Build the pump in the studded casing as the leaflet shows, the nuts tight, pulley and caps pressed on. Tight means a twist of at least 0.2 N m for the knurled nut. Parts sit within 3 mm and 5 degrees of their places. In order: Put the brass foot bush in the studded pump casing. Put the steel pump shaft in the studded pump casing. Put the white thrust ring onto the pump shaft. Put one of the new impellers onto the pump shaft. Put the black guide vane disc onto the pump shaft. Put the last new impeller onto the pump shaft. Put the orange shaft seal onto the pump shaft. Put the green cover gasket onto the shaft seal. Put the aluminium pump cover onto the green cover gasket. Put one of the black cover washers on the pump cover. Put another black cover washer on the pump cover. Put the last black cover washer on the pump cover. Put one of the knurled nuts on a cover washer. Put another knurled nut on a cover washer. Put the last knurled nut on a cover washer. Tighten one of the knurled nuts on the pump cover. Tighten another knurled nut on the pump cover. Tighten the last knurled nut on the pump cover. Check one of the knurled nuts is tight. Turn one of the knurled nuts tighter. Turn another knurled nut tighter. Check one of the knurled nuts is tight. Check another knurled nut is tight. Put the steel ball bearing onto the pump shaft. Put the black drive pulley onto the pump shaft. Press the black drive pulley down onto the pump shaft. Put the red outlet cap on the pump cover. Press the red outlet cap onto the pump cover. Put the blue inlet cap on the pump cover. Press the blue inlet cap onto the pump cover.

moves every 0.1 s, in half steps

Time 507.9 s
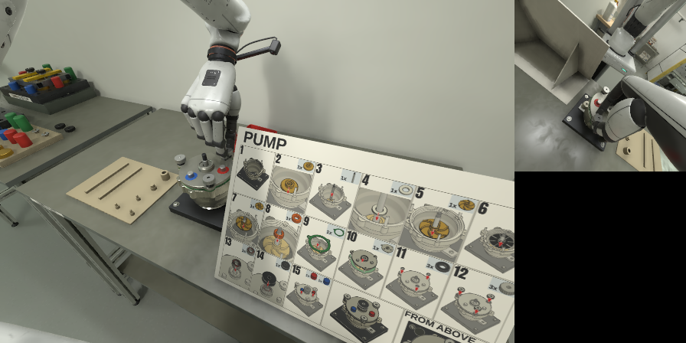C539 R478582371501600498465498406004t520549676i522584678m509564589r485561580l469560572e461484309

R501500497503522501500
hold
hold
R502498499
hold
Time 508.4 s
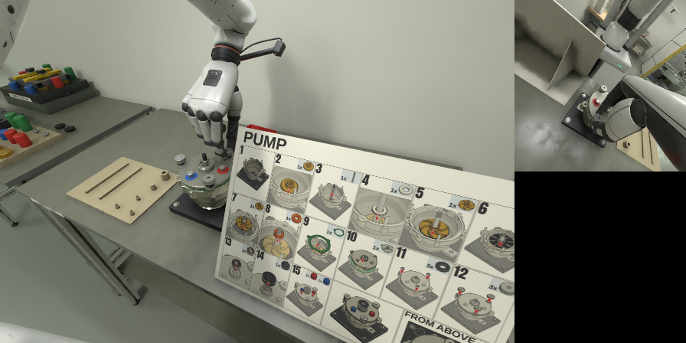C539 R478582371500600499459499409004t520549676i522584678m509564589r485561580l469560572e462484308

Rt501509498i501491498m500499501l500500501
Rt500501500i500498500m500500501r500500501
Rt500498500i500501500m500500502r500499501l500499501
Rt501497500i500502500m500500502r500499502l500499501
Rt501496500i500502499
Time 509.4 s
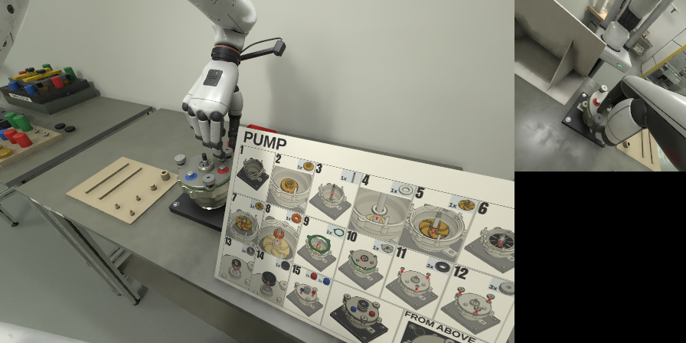C539 R478582371500600499459499409017t521540676i521593678m509563599r486558590l469556580e462484308

R499498498500496500500m499499507r500499505l501499505
R499498498500484500500
R501498497500470500500
R499500498500454500500m500500501r500500501l500500501
R499500498500442500500
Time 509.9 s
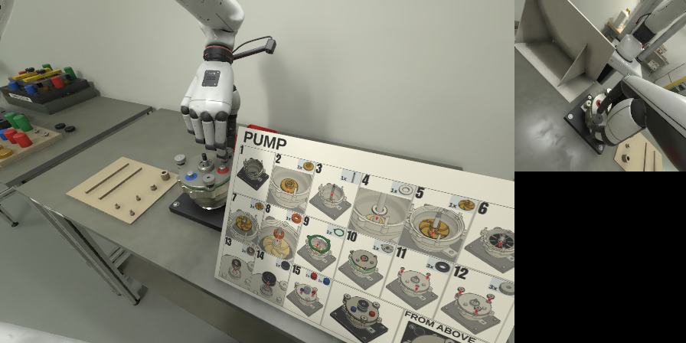C539 R478582371500600499486499401016t521540676i522593678m509562605r486557594l470556584e459483309

R499498498500436500500
R501500497499436498500
R501500497499438498500
R499498498499438498500
R499498498501438497500
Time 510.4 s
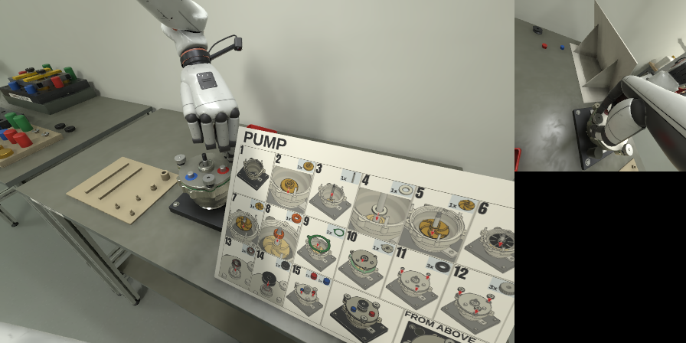C539 R478582370500600499545499411016t521540676i521593678m509562605r486557594l470556584e451477304

R499498498502438499500
R501498497500438500500
R501498497499438498500
R499496498501438497500
R501496497502438499500
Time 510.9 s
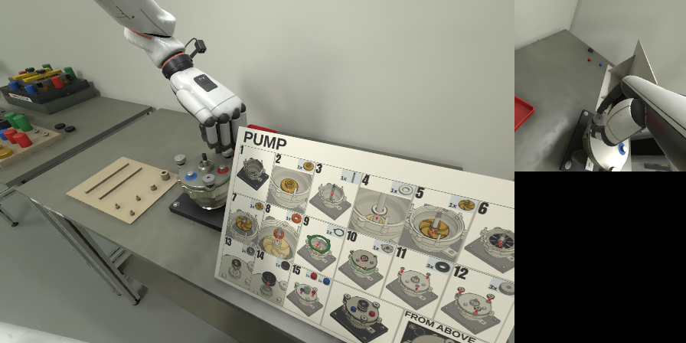C539 R478582370501600499588499452016t521540676i521593678m509562605r486557594l470556584e446467293

R500496496502440499500
R501498497502438499500
R501498497502438499500
R501496497502438499500
R501496497503440501500
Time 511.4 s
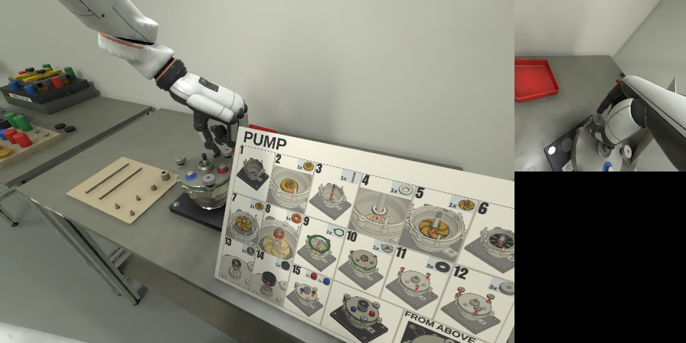C539 R479582370501600500599499511016t522540676i521593678m509562605r486557594l470556585e445459279

R501498497503440501500
R503498496502440499500
R501496497502438499500
R501498497501438502500
R501498497501442502500
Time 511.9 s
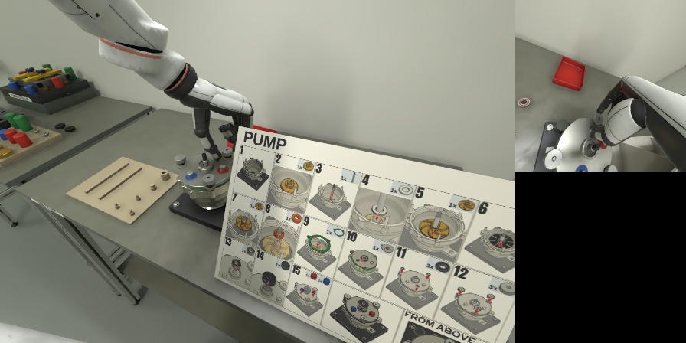C539 R479582370501600499576500565016t522540676i522593678m509562605r486557594l470556585e447454266

R504498498503456501500
R504498498503470501500
R504498498503486501500
hold
R502498499
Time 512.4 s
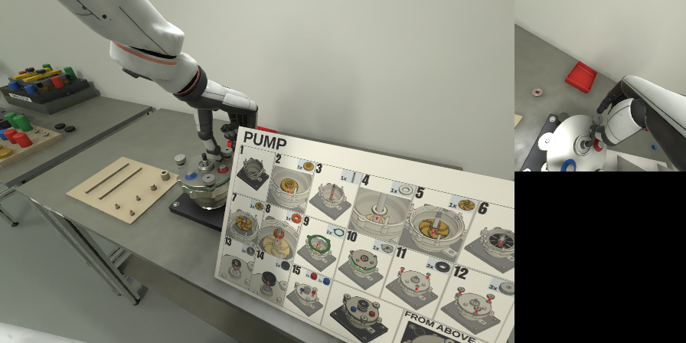C539 R479582371501600501562499579017t522540676i522594678m509562605r486557594l470556585e449453262

Rt500503500i500496500
Rt500504500i500495500
Ri500494500
Rt499499500i500494500
Ri500494500
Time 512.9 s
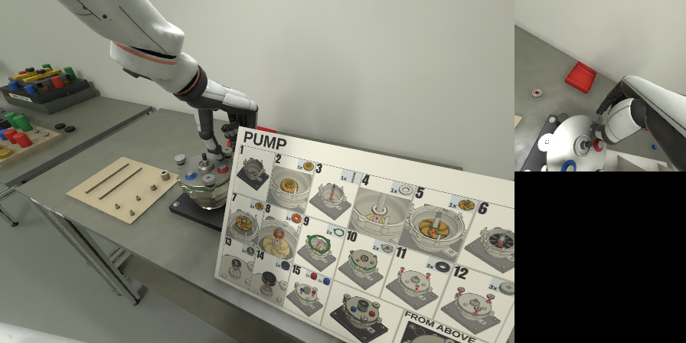C539 R479582371501600501562499579011t522542677i522588679m509562605r486557594l470556585e449453262

Rt500503499i501496498
Rt501510498i502491497m500500496r500501496l500500497
Rt501515496i502486495r500500496
R499498498500504500500m500500495r500500496l501500496
R499498498500514500500t501510498i502488497m500500495r500500496l501501496
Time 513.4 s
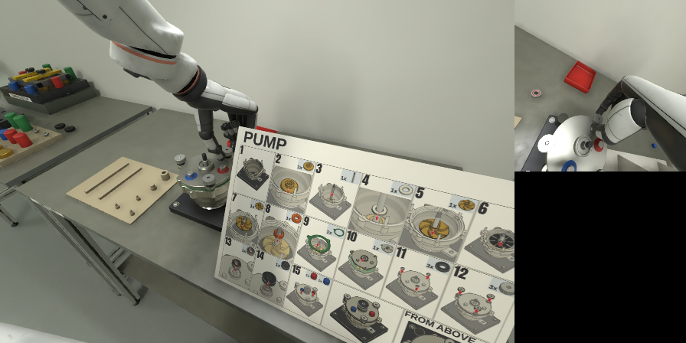C539 R479582371501600501563499578009t522544676i522586678m509562601r486557590l470556581e448453262

R499498498501528502500i502489497r500500496
R499498498500542500500t501511497i502487496m500500496r500501496l500501497
R498498496500554500500t502513496i502486495m500500496r500501496l500501497
R499498498500558500500m500500496r500501496l500501497
R499498498497558499500t503512497i502485495m500500496r500501496l500501497
